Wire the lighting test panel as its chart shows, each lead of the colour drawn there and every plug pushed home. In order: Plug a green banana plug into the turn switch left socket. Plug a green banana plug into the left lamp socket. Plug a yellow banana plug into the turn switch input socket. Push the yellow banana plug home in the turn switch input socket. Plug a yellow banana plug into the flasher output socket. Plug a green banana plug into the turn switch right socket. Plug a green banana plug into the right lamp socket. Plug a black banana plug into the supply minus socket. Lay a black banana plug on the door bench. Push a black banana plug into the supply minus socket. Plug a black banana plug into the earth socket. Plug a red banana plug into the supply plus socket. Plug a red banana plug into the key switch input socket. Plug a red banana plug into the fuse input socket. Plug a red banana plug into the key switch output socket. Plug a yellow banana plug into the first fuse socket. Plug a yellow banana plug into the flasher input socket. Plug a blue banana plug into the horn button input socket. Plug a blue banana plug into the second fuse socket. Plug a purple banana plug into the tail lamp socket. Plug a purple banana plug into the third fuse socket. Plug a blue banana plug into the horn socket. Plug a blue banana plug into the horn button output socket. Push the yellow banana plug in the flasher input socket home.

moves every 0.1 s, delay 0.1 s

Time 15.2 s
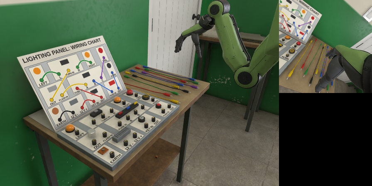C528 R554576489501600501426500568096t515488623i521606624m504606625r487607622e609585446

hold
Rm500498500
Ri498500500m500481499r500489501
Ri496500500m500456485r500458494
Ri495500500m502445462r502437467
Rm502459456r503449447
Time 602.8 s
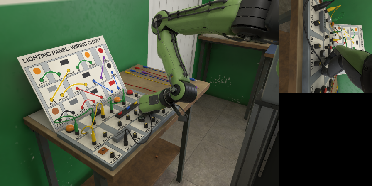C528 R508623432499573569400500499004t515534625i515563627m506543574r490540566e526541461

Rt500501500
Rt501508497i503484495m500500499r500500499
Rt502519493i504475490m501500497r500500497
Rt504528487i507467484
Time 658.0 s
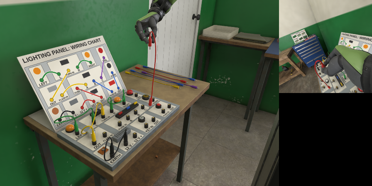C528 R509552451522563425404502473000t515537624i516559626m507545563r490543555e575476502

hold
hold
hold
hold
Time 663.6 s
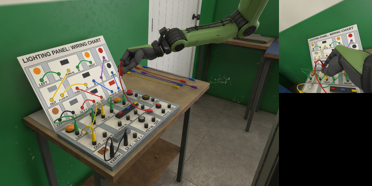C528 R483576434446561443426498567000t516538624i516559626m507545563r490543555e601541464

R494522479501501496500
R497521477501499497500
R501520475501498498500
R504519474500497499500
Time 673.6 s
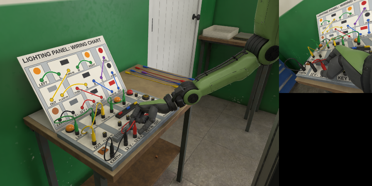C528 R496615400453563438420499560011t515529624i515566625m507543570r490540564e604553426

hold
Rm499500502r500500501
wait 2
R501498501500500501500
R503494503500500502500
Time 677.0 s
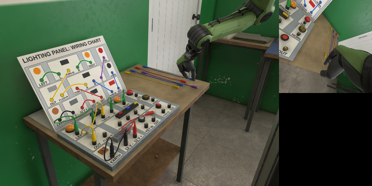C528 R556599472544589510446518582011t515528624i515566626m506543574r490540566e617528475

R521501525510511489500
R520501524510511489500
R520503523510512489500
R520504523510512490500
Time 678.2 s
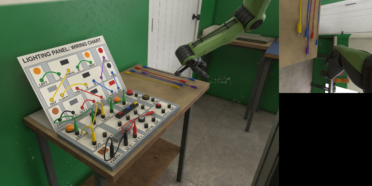C528 R582607496578562504498497600011t515528624i515566626m506543574r490540566e609534472

R502502501
hold
R500500500
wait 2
B500500506
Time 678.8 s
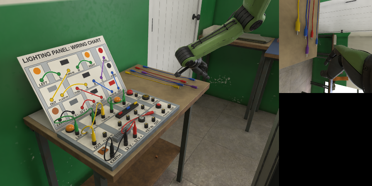C528 R583608497579562503499496600011t515528624i515566626m506543574r490540566e608535471

B500500517
B500500530
B500500542
R499499499 B500500553
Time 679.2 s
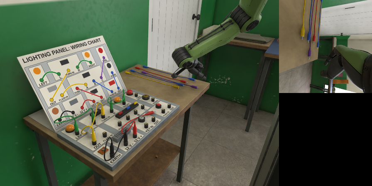C528 R576608495578562508493496600011t515528624i515566626m506543574r490540566e604535471

B500500562
R499500499 B500500568
B500500573
B500500577
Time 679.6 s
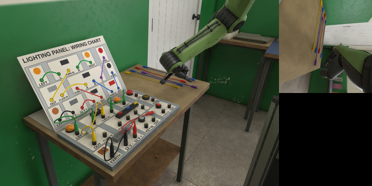C528 R555608484575562522475496597011t515528624i515566626m506543574r490540566e588535467

B500500579
B500500577
B500500574
B500500570
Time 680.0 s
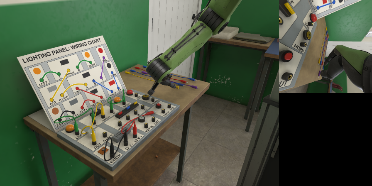C528 R533608467568562539453496588011t515528624i515566626m506543574r490540566e569535457

B500500563
B500500554
B500500544
B500500533
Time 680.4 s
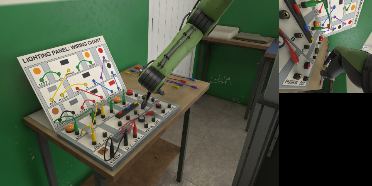C528 R519608450560562551438496578011t515528624i515566626m506543574r490540566e556535447

B500500521
R501500501
hold
hold
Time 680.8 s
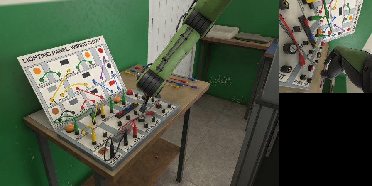C528 R515608445558562554434496575011t515528624i515566626m506543574r490540566e551535442

hold
hold
hold
R499502498500501500500
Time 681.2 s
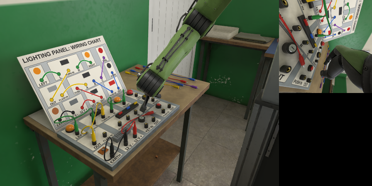C528 R516608445558562554434496575011t515528624i515566626m506543574r490540566e552535443

R498504496499502500500
R495507493499503500500
R493510490498504501500
R493512488498505501500
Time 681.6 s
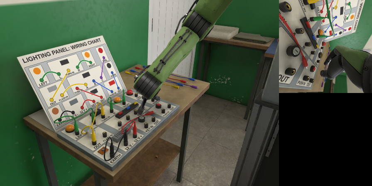C528 R514610443559562551437497577011t515528624i515566626m506543574r490540566e551536440

R493511488498505501500
R492510488498504501500
R493511488498504501500
R494511490498504500500
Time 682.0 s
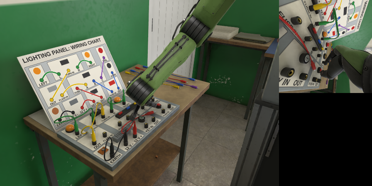C528 R511615438562565545442498582011t515528624i515566626m506543574r490540566e548540433

R495510491498503501500
R497510495497501503500
R499510499497500504500
R501509501498500503500
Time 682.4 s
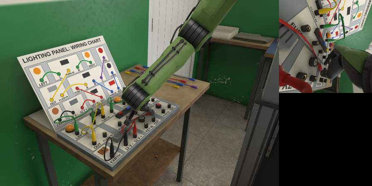C528 R509620435561567541445500583011t515528624i515566626m506543574r490540566e546541428

R501508500498500503500
R500505500
R500503500499500501500
hold
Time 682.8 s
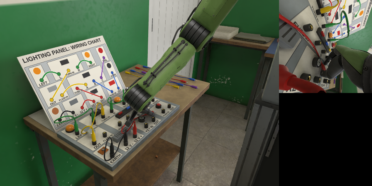C528 R509623435559570539445500584011t515528624i515566626m506543574r490540566e547542428

hold
Ri500499500
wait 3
R501502500t501503500i501494499
Rt501504500i501494500
hold
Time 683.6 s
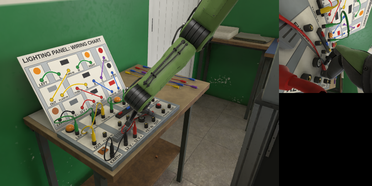C528 R509623435559571539445500584011t514529624i515566626m506543574r490540566e547542428

Rt501504500i501493499
Rt500504500i501491499
Rt500504500i501491499
Rt500504500i501492499
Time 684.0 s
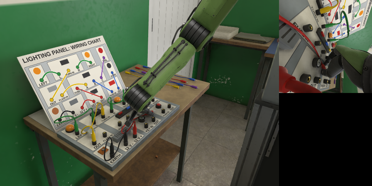C528 R509623435559571539445500584005t515533624i515563626m506544574r490540566e547542428

Rt500504500i501490499
Rt501504498i502490497
Rt502515494i504480492m500500497r500500498
Rt503525489i506471486r500500497
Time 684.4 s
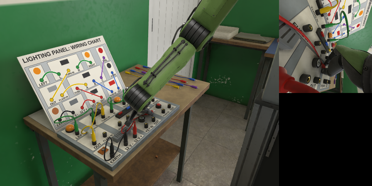C528 R509623435559571539445499584001t515535625i515560627m506544574r490540566e547542428

Rt503527488i506470485m501500497
Rm501500497r500500497
Rm500500497r500500497
Rt503525489m500500497
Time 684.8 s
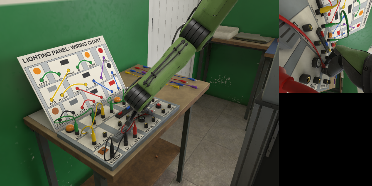C528 R509623435559571539445499584000t515537623i516558626m507544571r490540563e547542428

Ri506470485m500500497r500500497
hold
Rm500500497r500501497
R501501498
R501499498500501500500m500500497r500501498
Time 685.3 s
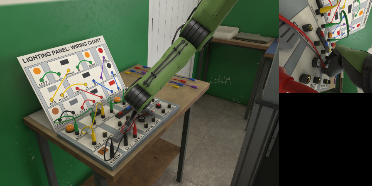C528 R509623435559571539445499584000t515537623i516558626m507544566r490541558e547542428

R501495499502501499500
R499491499503501498500t502518493i504477490m500501498r500501499
R499488499504502498500t501511497i502485495m500501498
R499487499504502498500r500501499
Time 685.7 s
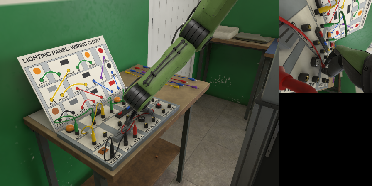C528 R509621435560569540446498584000t515537624i516558626m507544564r490542556e547542428

R500489500503501498500
R500493500t502513496
R501497500501500499500
hold
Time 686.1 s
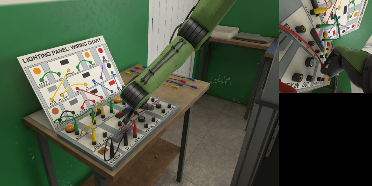C528 R509616435563566542448496585001t515535624i516558626m507545562r490543555e545541428

R500500500
hold
hold
R501498502500499500500
R503495504500497500500
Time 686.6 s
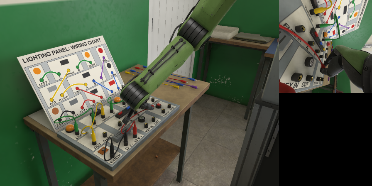C528 R509616435563565542448496585001t515535624i516558626m507545562r490543555e545541428

R506491509499493500500
R510488513498489500500
R516486517497486500500
R520485518496484499500
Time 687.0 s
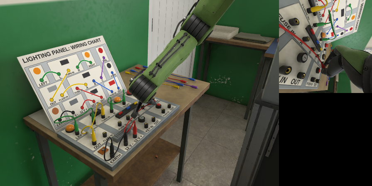C528 R512612439557566548437498578001t515535624i516558626m507545562r490543555e549538436

R523487517495483498500t502515495m500500501
R525490513493483497500t502518493i503482493
R526493506491484496500t503520492i504479491
R525495499489485496500t503523491i505476490
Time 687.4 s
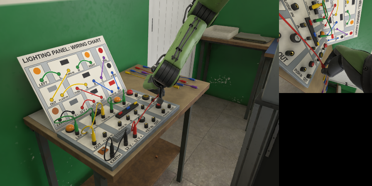C528 R521607446546570555420506559000t515536624i516558626m507545563r490543555e557528453

R523496493488487497500t503525490i505474488
R523496489487488497500t502517493i503481492m500500499
R522497485485489497500t501512496i502486495
R520497482485490497500t502514495i503485494
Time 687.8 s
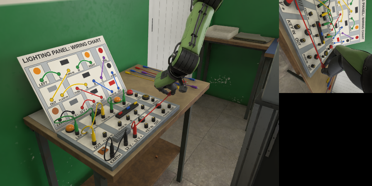C528 R531605441539577550410519540000t515536624i516558626m507545562r490543555e563518463

R517497479484490497500t502517494i503482493
R515496477484490497500t502515495i503484494
R513497476484491498500t501514495i502485494
R510498474483492498500t501513496i502486495
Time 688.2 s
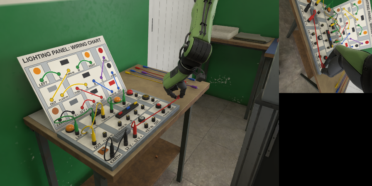C528 R538603431536586536407530520001t516536624i516558626m507545562r490543555e565509468

R506498473483492499500
R502497473483492499500
R498498473483492500500m500500501
R495500474483492500500t501514495i503485495
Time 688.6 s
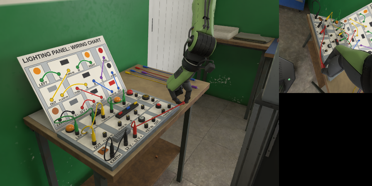C528 R540602418533593518406534501001t516536624i516558626m507545562r490543555e563504471

R490501476483491500500t501517494i503482493
R487501478483491500500t502520492i504479491
R485502481484491500500t502522491i504476490
R484503485485491499500t502520492i504479491
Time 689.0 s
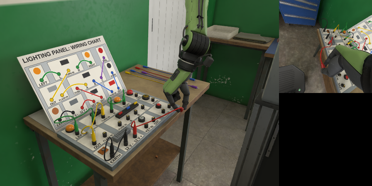C528 R535602407532595499407531480000t516536624i517558626m507545563r490543555e557500471

R483503488485492499500t502522491i503477490
R483504491486493499500t502520492i503478491
R482504493486494499500t501512496i502486495m500500499
R481503495486495499500
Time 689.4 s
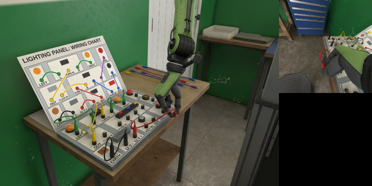C528 R529603402534593483411526463000t516536624i517558626m507545563r490543555e548497470

R480503498486497499500
R480503501487498500500
R480502504487499500500
R479501506487501499500
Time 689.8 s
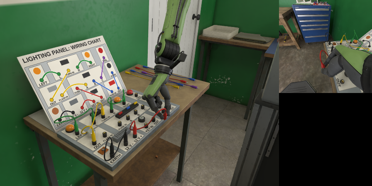C528 R520604401536587467413519454001t515536624i516558626m507545562r490543555e544498468

R479502510487502499500
R480503513487503500500m500500501
R483504515488505500500
R485504516489506500500
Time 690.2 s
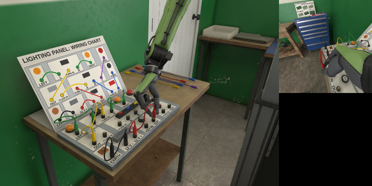C528 R511603406535579450411511455001t515536624i516558626m507545562r490543555e545503467

R488504514491505501500
R490504512493505501500t502514495i503485495
R494504508496504500500t501513495i502486495
R497502505498502500500
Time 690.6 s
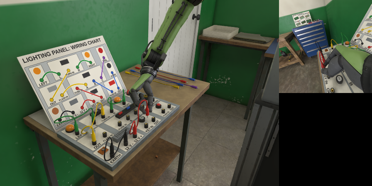C528 R506605411531572438408505461000t516536624i516558626m507545563r490543555e549510464

Rt501513496
hold
hold
hold
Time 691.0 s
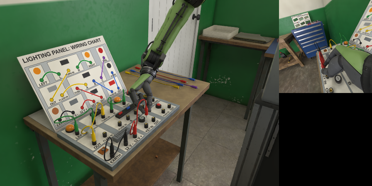C528 R506605412530571437408504461001t515536624i516558626m507545563r490543555e549511463

R500502500499501501500
R500503500499502501500
R500505500498503501500
R501506500498503501500
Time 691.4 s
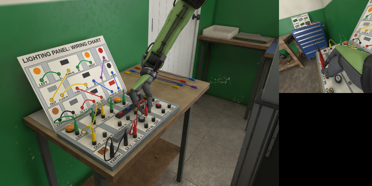C528 R505606412528571435407503463001t515536624i516558626m507545563r490543555e550513463

R501507500497503501500
R501508500497503502500
R501509500497504502500
R501508500498503501500
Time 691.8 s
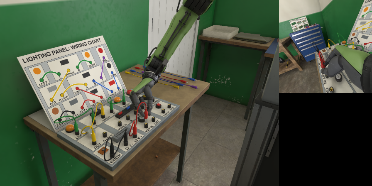C528 R505609412523568431406499467001t515536624i516558626m507545563r490543555e553518460

R501506500499503501500
R501504500499502501500
R501502500
hold
